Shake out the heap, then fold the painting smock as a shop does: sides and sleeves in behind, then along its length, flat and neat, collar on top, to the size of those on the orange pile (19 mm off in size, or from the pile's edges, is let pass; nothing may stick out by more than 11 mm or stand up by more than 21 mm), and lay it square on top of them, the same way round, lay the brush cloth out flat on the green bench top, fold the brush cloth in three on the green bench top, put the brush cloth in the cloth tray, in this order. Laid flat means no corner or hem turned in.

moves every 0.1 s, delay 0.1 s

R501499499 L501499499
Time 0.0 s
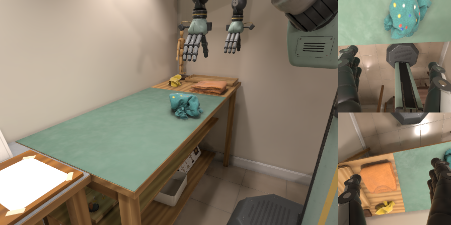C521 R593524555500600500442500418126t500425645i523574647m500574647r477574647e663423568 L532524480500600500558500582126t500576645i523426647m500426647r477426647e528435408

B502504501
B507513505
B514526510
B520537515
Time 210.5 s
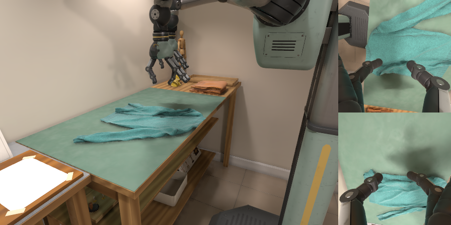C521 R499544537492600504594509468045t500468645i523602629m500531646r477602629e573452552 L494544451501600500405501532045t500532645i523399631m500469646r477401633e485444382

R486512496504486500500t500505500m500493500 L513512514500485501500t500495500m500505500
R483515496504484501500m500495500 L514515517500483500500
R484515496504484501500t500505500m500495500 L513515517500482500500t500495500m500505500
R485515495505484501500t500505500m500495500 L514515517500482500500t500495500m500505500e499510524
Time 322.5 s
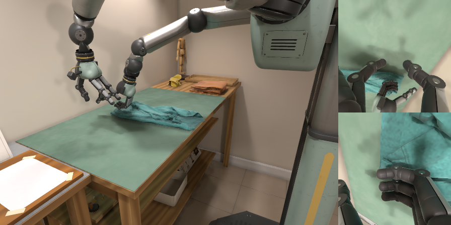C521 R437588492462592507591539483064t500401630i523483619m500483619r477483619e532488501 L427558439497599512405493532031t500525645i523397629m500476647r477398630e473463373

R496521504
R502521502e500524481
R502513501
R503506501
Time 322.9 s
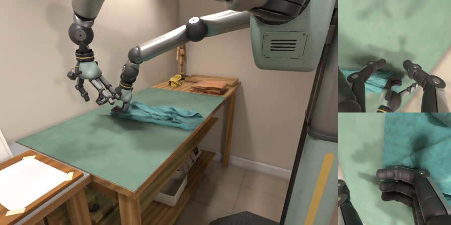C521 R434595493462592507591539483064t500401630i523483619m500483619r477483619e531497490 L427558439497599512405493532031t500525645i523397629m500476647r477398630e473463373

R503500500
R503492500
R503484500
R503480501
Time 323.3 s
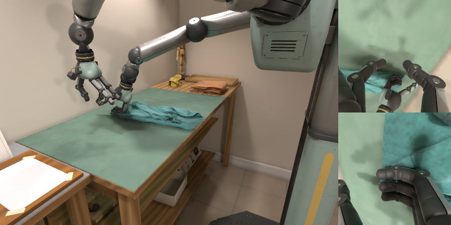C521 R433594493462592507590539483064t500401630i523483619m500483619r477483619e531498490 L427558439497599512405493532031t500525645i523397629m500476647r477398630e473463373

R506481504500501500500
R514486516500503500500
R521492530500505500500
R524496537500506499500
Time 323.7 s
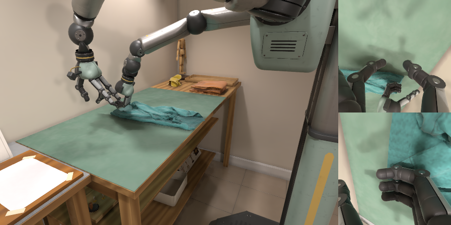C521 R437588498462592509590539480064t500401630i523483619m500483619r477483619e532490499 L427558439497599512405493532031t500525645i523397629m500476647r477398630e473463373

R525498538499506499500
R524497536499506499500
R522497534500505499500
R514498520500503500500
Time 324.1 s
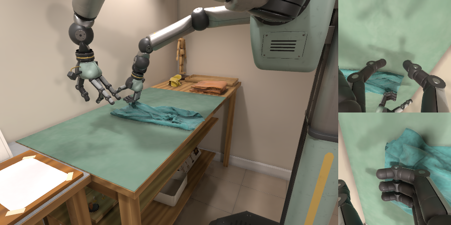C521 R447587514464592512588538472064t500401630i523483619m500483619r477483619e538486516 L427558439497599512405493532031t500525645i523397629m500476647r477398630e473463373

R506499506
hold
hold
R501511500
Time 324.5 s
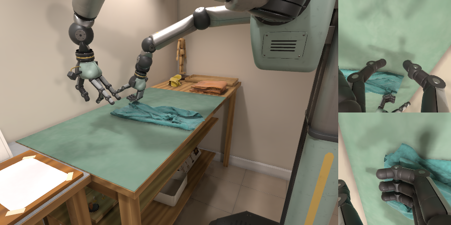C521 R449587518464592512587538470064t500401630i523483619m500483619r477483619e541485520 L427558439497599512405493532031t500525645i523397629m500476647r477398630e473463373

R502523501
R502522500
R501512500
R502505499500500500500
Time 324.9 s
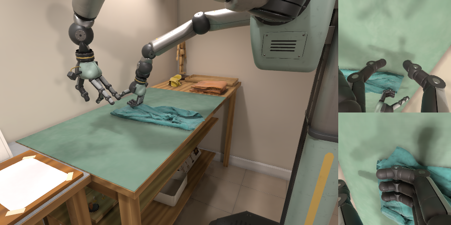C521 R449594518464593512588538470064t500401630i523483619m500483619r477483619e540490518 L427558439497599512405493532031t500525645i523397629m500476647r477398630e473463373

R502500500
R502492500
R502485500
R501481500
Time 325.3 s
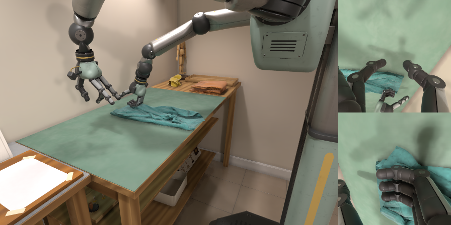C521 R449594518464593512588538470064t500401630i523483619m500483619r477483619e540491518 L427558439497599512405493532031t500525645i523397629m500476647r477398630e473463373

R504482498e498487501
R516487491
R529493482
R534497479
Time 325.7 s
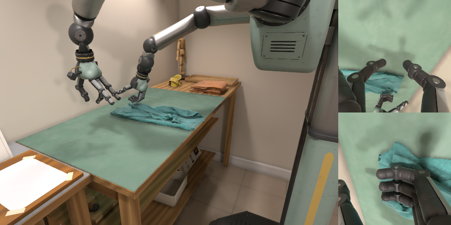C521 R453588515464593512588538470064t500401630i523483619m500483619r477483619e542484521 L427558439497599512405493532031t500525645i523397629m500476647r477398630e473463373

R531500481
R520513489
R508524496
R502523500
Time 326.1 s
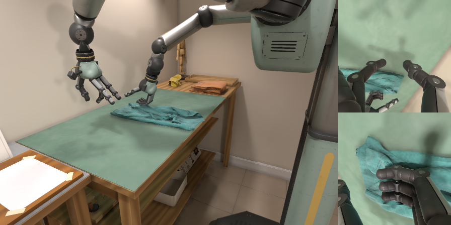C521 R464591508464592512587538470064t500401630i523483619m500483619r477483619e546482528 L427558439497599512405493532031t500525645i523397629m500476647r477398630e473463373

R500514500
R501505500
R502500500
R501492500
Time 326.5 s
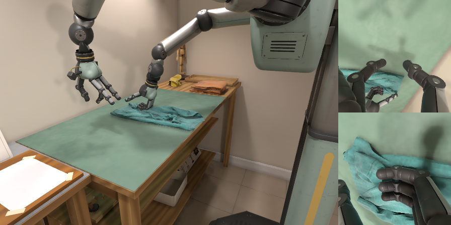C521 R464596508464593512588538470063t500401630i523483619m500482618r477483619e545487526 L427558439497599512405493532031t500525645i523397629m500476647r477398630e473463373

R501485500
R501481499
R503481497 L502499500
R515486491
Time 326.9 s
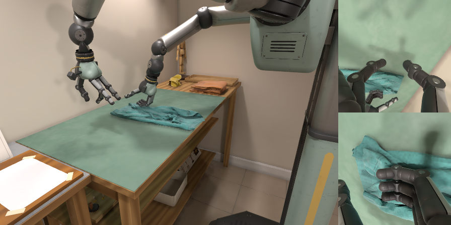C521 R464590508464593512588538470064t500401630i523483619m500483619r477483619e546484528 L427558439497599512405493532031t500525645i523397629m500476647r477398630e473463373

R528491483e506491507
R534496480
R533500482
R520512489
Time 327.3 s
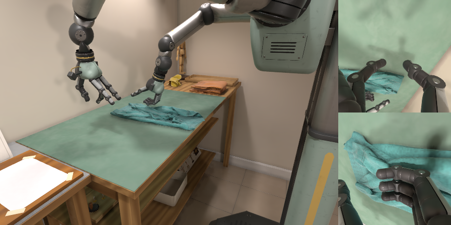C521 R475587501464592512587538470064t500401630i523483619m500483619r477483619e549480531 L427558439497599512405493532031t500525645i523397629m500476647r477398630e473464373

R507524497
R501523500
R501515501
R502506500
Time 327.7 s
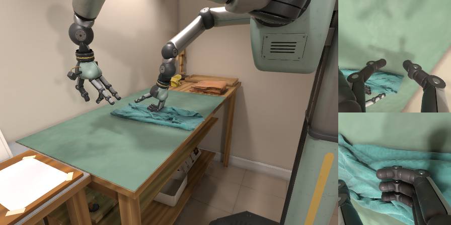C521 R478595499464593512588538470064t500401630i523483619m500483619r477483619e549485531 L427558439497599512405493532031t500525645i523397629m500476647r477398630e473464373

R502500500
R502492500
R502485501
R501481501
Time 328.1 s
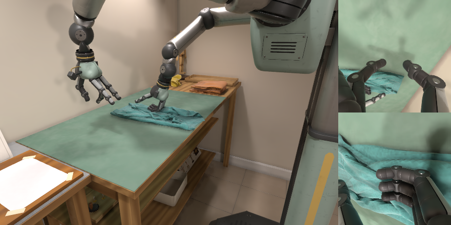C521 R478594499464593512588538470064t500401630i523483619m500483619r477483619e549485532 L427558439497599512405493532031t500525645i523397629m500476647r477398630e473464373

R504482500e501487502
R519487496
R536493493
R543496494
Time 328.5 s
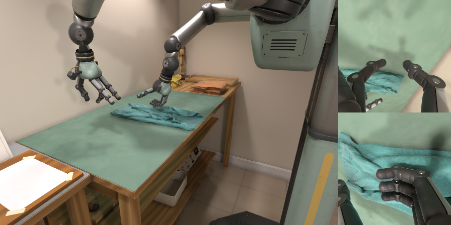C521 R484588498464593512588538470064t500401630i523483619m500483619r477483619e551479534 L427558439497599512405493532031t500525645i523397629m500476647r477398630e473463373

R540498495
R525511497
R509524498e497514497
R501522499
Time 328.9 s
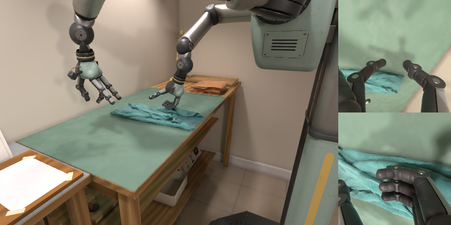C521 R497591496464592512587538470064t500401630i523483619m500483619r477483619e557480539 L427558439497599512405493532031t500525645i523397629m500476647r477398630e473463373

R500513499
R501506500
R502500500
R501492500
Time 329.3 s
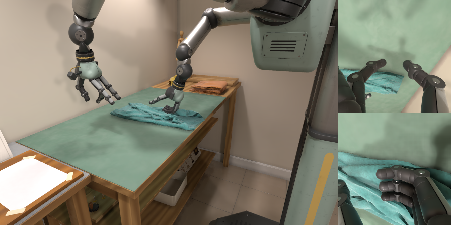C521 R497596496464593512588538470064t500401630i523483619m500483619r477482619e555484538 L427558439497599512405493532031t500525645i523397629m500476647r477398630e473463373

R500486500
R500482500
R503481498
R511486486500501500500
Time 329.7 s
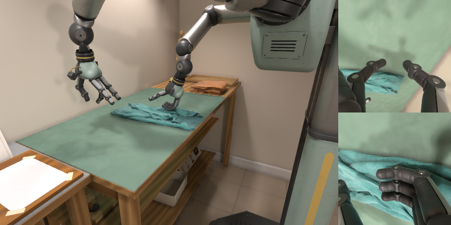C521 R497590496464593512588538470064t500401630i523483619m500483619r477483619e556481538 L427558439497599512405493532031t500525645i523397629m500476647r477398630e473463373

R518492475500503499500
R522495469500503498500
R522495469500503499500e482499482
R521496470500503499500
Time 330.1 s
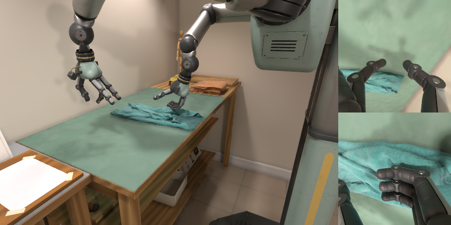C521 R505587485466593513587536467064t500401630i523483619m500483619r477483619e552480535 L427558439497599512405493532031t500525645i523397629m500476647r477398630e473463373

R521496471500503499500
R521496472499503499500
R520496474499502499500
R513497484500501499500
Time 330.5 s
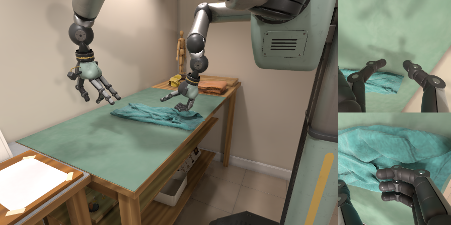C521 R512585474467594514586535463064t500401630i523483619m500483619r477483619e545480526 L427558439497599512405493532031t500525645i523397629m500476647r477398630e473463373

R505499494
hold
hold
hold
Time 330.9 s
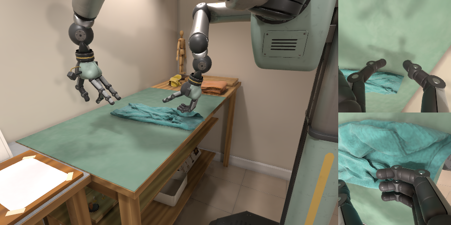C521 R515585469468594514586535462064t500401630i523483619m500483619r477483619e542480522 L427558439497599512405493532031t500525645i523397629m500476647r477398630e473463373

hold
R502508498500495500500
R502517495500491500500
R502519494500489500500
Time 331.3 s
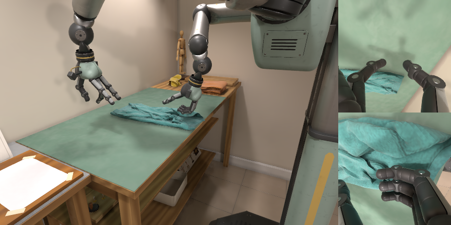C521 R516588469468594512588534467064t500401630i523483619m500483619r477483619e542482522 L427558439497599512405493532031t500525645i523397629m500476647r477398630e473463373

R502518495500489501500
R502513497
R501508498499498500500
R500505500
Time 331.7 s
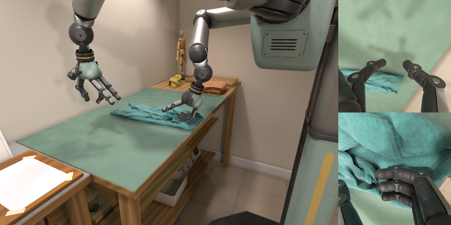C521 R516595467466594509591535477064t500401630i523483619m500483619r477483619e543487523 L427558439497599512405493532031t500525645i523397629m500476647r477398630e473463373

R501505501500500500500
R501505501
R502505500
R504503499
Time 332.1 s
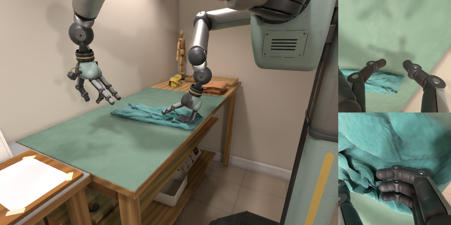C521 R515597467467594508591534478064t500401630i523483619m500483619r477483619e544489523 L427558439497599512405493532031t500525645i523397629m500476647r477398630e473463373

R506501497
R508500496
R508500496r500501501
R508500497
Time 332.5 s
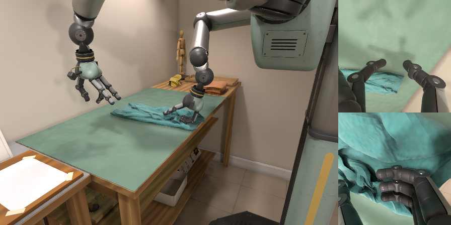C521 R517598466467594508591534477064t500401630i523483619m500483619r477482618e543490523 L427558439497599512405493532031t500525645i523397629m500476647r477398630e473463373

R508500497
R508500496
R508500496
R508500496
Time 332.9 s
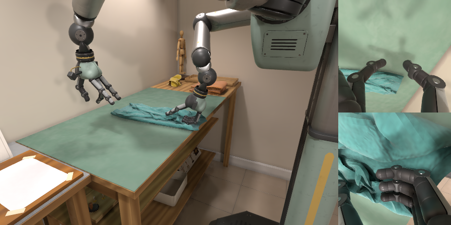C521 R520598464467594508591534477064t500401630i523483619m500483619r477482618e543491522 L427558439497599512405493532031t500525645i523397629m500476647r477398630e473463373

R508500496
R508501496
R508501497
R508500497
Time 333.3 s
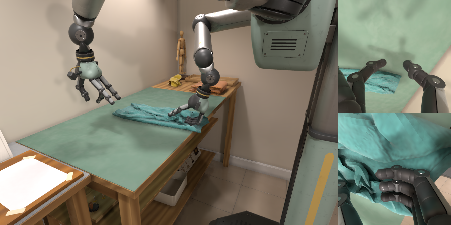C521 R523598463467594508591534477064t500401630i523483618m500483619r477481618e542492520 L427558439497599512405493532031t500525645i523397629m500476647r477398630e473463373

R508500496
R508500496e497500495
R507500497
R504500498
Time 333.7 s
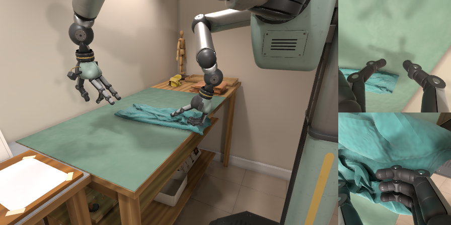C521 R526598461467594508591534477064t500401630i523483618m500483619r477481618e541493518 L427558439497599512405493532031t500525645i523397629m500476647r477398630e473463373

hold
hold
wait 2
R502491500
R502482500
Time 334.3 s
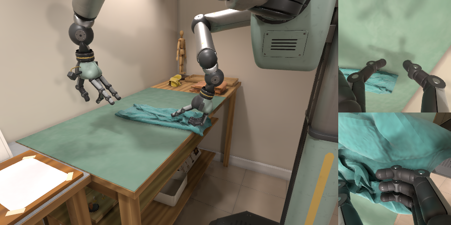C521 R526598461467594508591534477064t500401630i523483618m500483619r477481618e540493518 L427558439497599512405493532031t500525645i523397629m500476647r477398630e473463374

R501479499
R500479500
R499476508
R498474517
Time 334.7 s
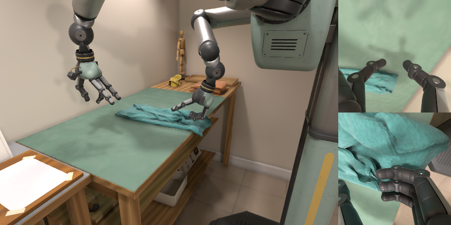C521 R526591460466594508591534477064t500401630i523483619m500483619r477483619e540487518 L427558439497599512405493532031t500525645i523397629m500476647r477398630e473463373

R499473522
R499473522
R498474522e519475523
R498475519
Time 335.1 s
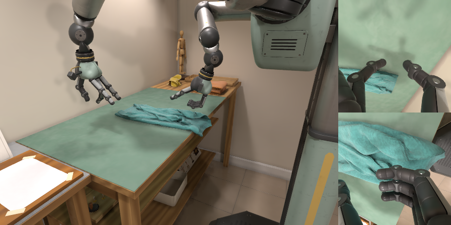C521 R525580468466594508591535477064t500401630i523483619m500483619r477483619e546477527 L427558439497599512405493532031t500525645i523397629m500476647r477398630e473463374

R499484511
hold
R501499500
hold
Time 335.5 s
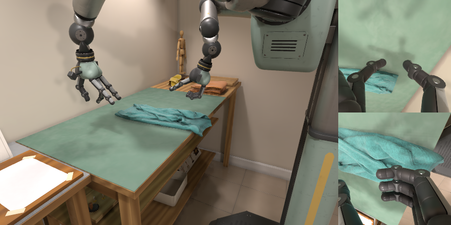C521 R524571474466594508591535477064t500401630i523483619m500483619r477483619e551470533 L427558439497599512405493532031t500525645i523397629m500476647r477398630e473463373

B499500500
B493500500
B482499500
B469498500
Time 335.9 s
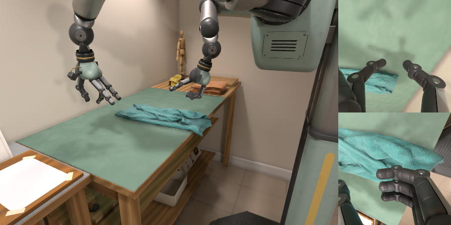C521 R525572474467594508591534477064t500401630i523483619m500483619r477483619e552470532 L427558439497599512405494532031t500525645i523397629m500476647r477398630e474463373

B457497500
B448496500
B442495501
B439495501
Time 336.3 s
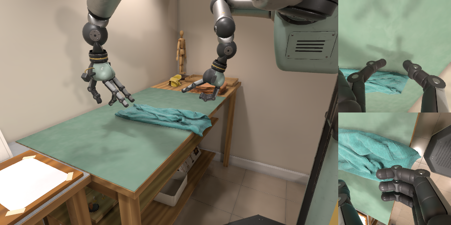C521 R541571466467594508591534477064t500401630i523483619m500483619r477483619e567470524 L444558431497599512405493532031t500525645i523397629m500476647r477398630e490463365

B438496500
B441496500
B449496500
B456497500
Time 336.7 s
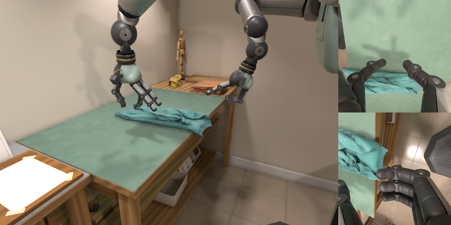C521 R563571456466594508591535478064t500401630i523483619m500483619r477483619e592470513 L466558421497599512405493532031t500525645i523397629m500476647r477398630e514463354

B467498500
B479499500
hold
hold
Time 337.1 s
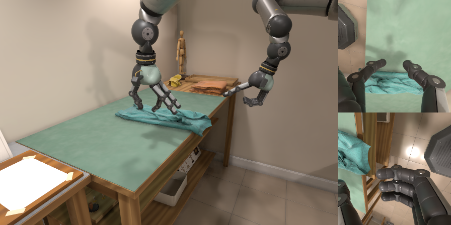C521 R580571448466594508591535478064t500401630i523483619m500483619r477483619e606470507 L483557413497599512405493532031t500525645i523397629m500476647r477398630e528463348

hold
hold
hold
hold
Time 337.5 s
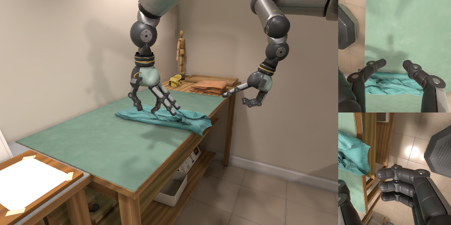C521 R579572449467594508591534477064t500401630i523483619m500483619r477483619e606470507 L482559413497599512405494532031t500525645i523397629m500476647r477398630e528463348

hold
hold
hold
Rt500501501i500504506m500503504r500504505 L501499500
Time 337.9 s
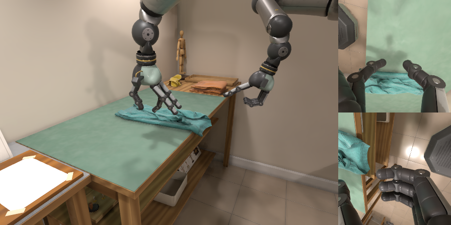C521 R580571449466594508591535478064t500401630i523483619m500483619r477483619e606470507 L482558413497599512405493532031t500525645i523397629m500476647r477398630e528463348

Rt500506505i500528524m500520520r500523522
Rt500514510i500570531m500554532r500566532
Rt500519512i500598514m500579524r500602513
Rt500518510i500592489m500573508r500597489
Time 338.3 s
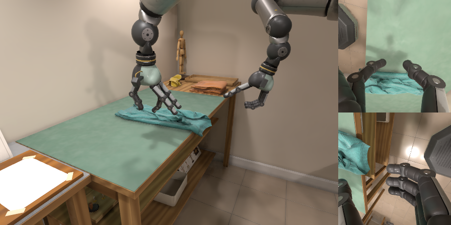C521 R580571449467594508591534478078t500406634i523508642m500501638r477504641e606470507 L482558413497599512405493532031t500525645i523397629m500476647r477398630e528463347

R501499500t500512507i500552484
Ri500521488r500527483
Ri500512491r500510492
hold
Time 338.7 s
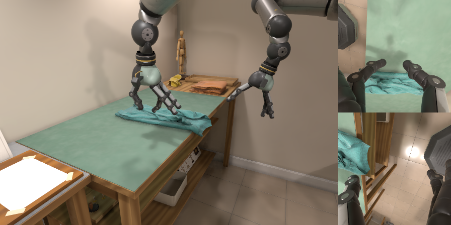C521 R580571449467594508591534478126t500422644i523594636m500572647r477599633e606470507 L482558413497599512405493532031t500525645i523397629m500476647r477398630e528463348

R500501502500500503500t500505500m500497500 L509501500502501502500t500504500m500496500
R499503505498501506500t500508500m500493500 L523503501505503506500t500507500m500493500
R498504507497502509500t500510500i500501499m500490500 L532505501507505509500t500510500m500490500
R498504508498502510500t500510500m500490500 L535505501508505510500t500512500m500489500
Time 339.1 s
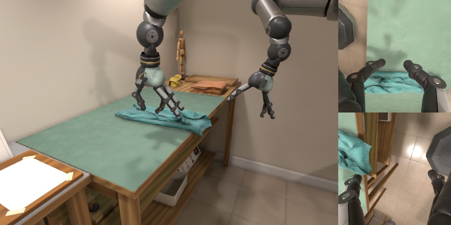C521 R579572449464593508590537477126t500426645i523602630m500571647r477602629e607472509 L485559413495599514406490533034t500526645i523397629m500475647r477398630e528463341

R497505507498502510500t500509500m500490500 L535507500508505510500m500491500
R496506508497502510500t500508500m500489500 L535508501508505509500
R496506509497502510500t500507500m500489500 L534509502508505509500
R496506508497502511500t500506500m500489500 L535510503508505509500m500499500e504509481
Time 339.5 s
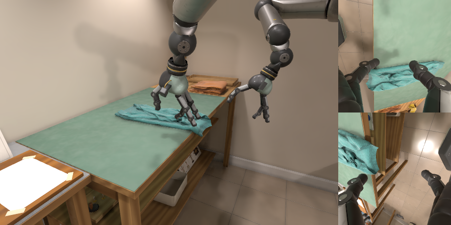C521 R577575453450586505582550472101t500439646i523602629m500557647r477602629e614478516 L501562414480594528412470538057t500538645i523397629m500463647r477398630e530467326

R497506507497502510500t500507499m500489499 L535509502507505509500
R497505507497502510500t500507499m500489499 L534508502507505509500
R497504506498502510500t500508499m500495500e549523523 L531508502507505508500
R497503505498501508500t500508500m500495501e546522517 L527507501507504507500
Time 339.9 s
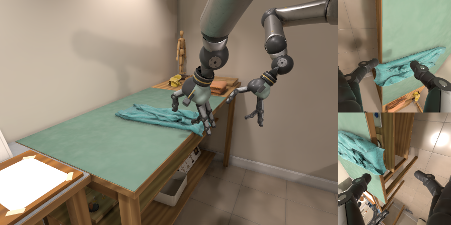C521 R574578456437578504573560467080t500446645i523603629m500544646r477602629e629488525 L516566415470587540421454540059t500539645i523397629m500462647r477398630e531471318

R497502505498501508500t500509500m500496500e536519511 L525505500506504507500
R496503502499500508500t500509500e521519504 L522508502505503507500
R495504502501500508500t500501500m500494499e508521498 L517511506506502507500
R494506502502499508500t500511499i500497503m500478496r500496504e498524494 L514513508506502507500e502527496
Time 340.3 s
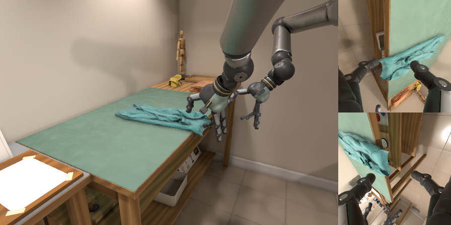C521 R573580459430571504565567465066t500455645i523603629m500539646r477602629e644497530 L526570416463579549429442539059t500539645i523397629m500462647r477398630e532477314

R495508501503499508500t500501500i500500499m500501501r500501500e494527491 L515515508506502508500e504536494
R496508500504499508500t500504500i500500499e494531488 L517515510507501509500e506542494
R496507500504499509500m500511502e498532487 L517515510507501509500e508545497
R496507500504500509500i500502499m500505500e502531487 L516515509507502509500e509546502
